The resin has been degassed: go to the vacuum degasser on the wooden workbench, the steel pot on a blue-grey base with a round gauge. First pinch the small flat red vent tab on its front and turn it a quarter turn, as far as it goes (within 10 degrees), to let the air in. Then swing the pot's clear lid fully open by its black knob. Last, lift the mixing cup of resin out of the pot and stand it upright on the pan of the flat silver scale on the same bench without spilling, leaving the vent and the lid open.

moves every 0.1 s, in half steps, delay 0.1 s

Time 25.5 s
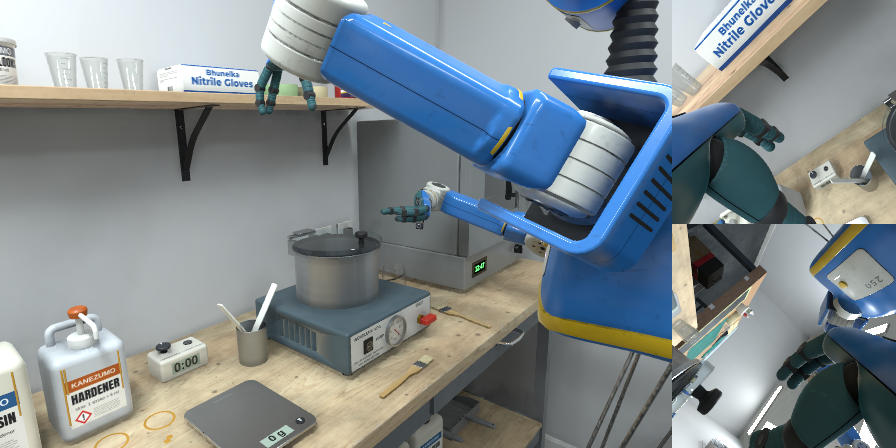C512 R533551525407501464536500407057t515511625i521582625m505583625e634567522 L477485469500600500582500443096t515512623i521394624m504394625e496469377

R518496503501506502500 B499494514
R520498504500506500500 B499494515
R520496504500506500500 B499494516
R521498506500506500500 B499494516
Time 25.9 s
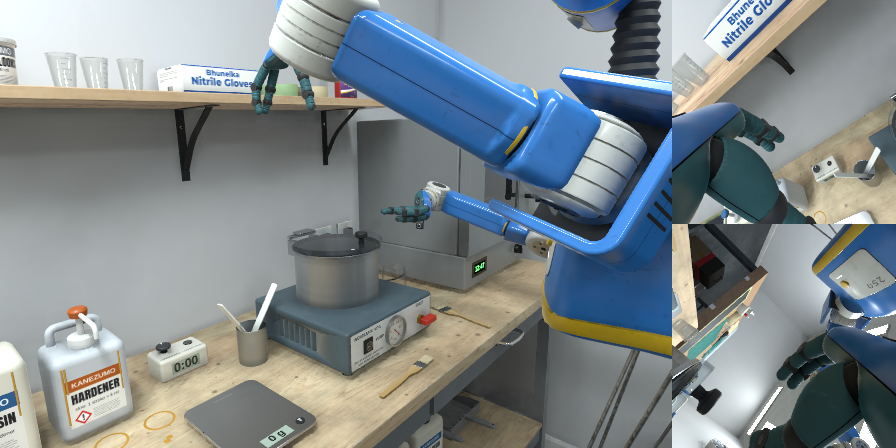C512 R534551524407501464536500407057t515511625i521582625m505583625e635568523 L476485465500600500584500446096t515512623i521394624m504394625e499469373

R521496506500508500500 B499493517
R524496506500508500500 B499493518
R525498507500508500500 B499493518
R525496507500508500500 B499492519
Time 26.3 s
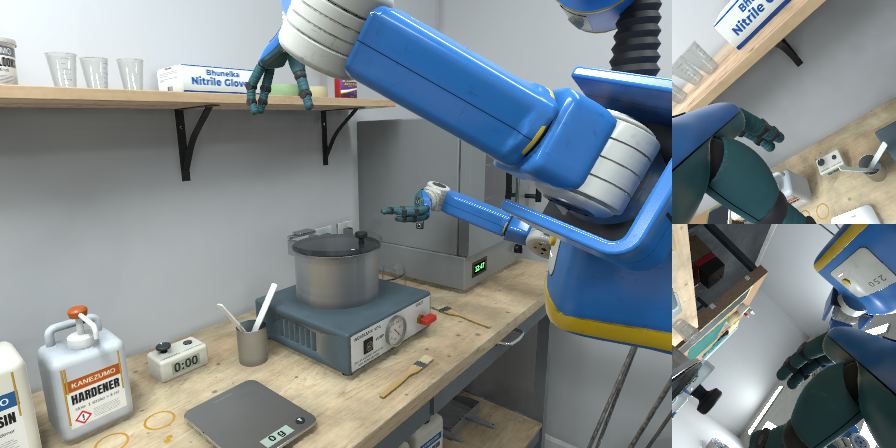C512 R534551525407501464536500407057t515511625i521582625m505583625e636569525 L475485460500600500587500451096t515512623i521394624m504394625e502469370

R525496507500508500500e529498496 B499492520
R527498506500508500500e531498497 B499492521
R528498508500508500500 B499492521
R527496506500508500500 B498491522
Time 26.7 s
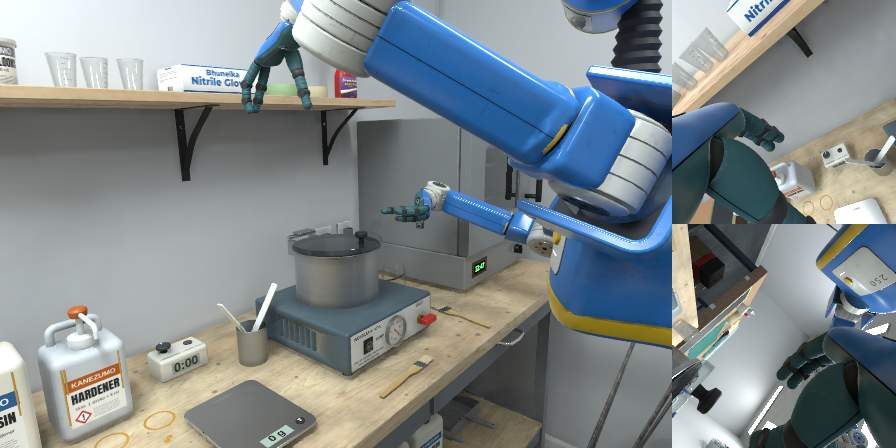C512 R533551525407501464536500407057t515511625i521582625m505583625e638569528 L474485453500600500590500456096t515512623i521394624m504394625e507469366

R528496508501508502500 B498491522
R531498508501510502500 B499491523
R532498509500510500500 B499491523
R529498509500510500500 B499490524
